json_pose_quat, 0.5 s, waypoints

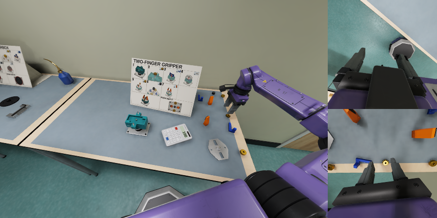R 440 -494 883, 0 1 -100, 97 -25 0, 46. L 398 481 1074, 0 0 -100, 0 -100 0, 94. Base. Head -15 48. Camera 126 -20 1352, 65 -17 -74, -26 -97 0
{"right": {"position": [0.440, -0.494, 0.883], "rotation": [0.003, -0.789, -0.614, -0.002], "gripper": 0.046}, "left": {"position": [0.398, 0.481, 1.074], "rotation": [0.000, 1.000, 0.000, 0.000], "gripper": 0.094}, "base": [0.000, 0.000, 0.000], "head": [-0.262, 0.838]}

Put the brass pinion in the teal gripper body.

{"right": {"position": [0.437, -0.527, 0.848], "rotation": [0.000, -0.809, -0.588, 0.002]}, "left": {"position": [0.399, 0.481, 1.074]}}
